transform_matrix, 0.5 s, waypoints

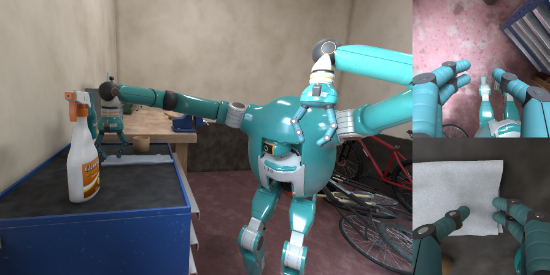R 571 -525 28, 0 0 -100, 74 -67 0, 31, tips 0 -25 145, 12 23 147, -12 23 147. L 442 143 170, 21 -1 -98, -4 -100 0, 30, tips 0 24 145, 12 -23 147, -12 -23 147. Camera 1120 220 289, -84 -50 -20, -52 85 5
right matrix: 0.672 0.741 -0.004 0.571 0.741 -0.672 0.000 -0.525 -0.003 -0.003 -1.000 0.028; gripper: 0.031; thumb: 0.000 -0.025 0.145; index: 0.012 0.023 0.147; middle: -0.012 0.023 0.147
left matrix: 0.977 -0.039 0.211 0.442 -0.039 -0.999 -0.006 0.143 0.211 -0.002 -0.977 0.170; gripper: 0.030; thumb: 0.000 0.024 0.145; index: 0.012 -0.023 0.147; middle: -0.012 -0.023 0.147

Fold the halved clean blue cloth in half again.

right matrix: 0.671 0.742 -0.005 0.571 0.742 -0.671 0.001 -0.525 -0.003 -0.005 -1.000 0.014; gripper: 0.026; thumb: 0.000 -0.021 0.145; index: 0.012 0.020 0.146; middle: -0.012 0.020 0.146
left matrix: 0.977 -0.039 0.211 0.441 -0.039 -0.999 -0.006 0.143 0.211 -0.002 -0.977 0.170; thumb: 0.000 0.024 0.146; index: 0.012 -0.022 0.146
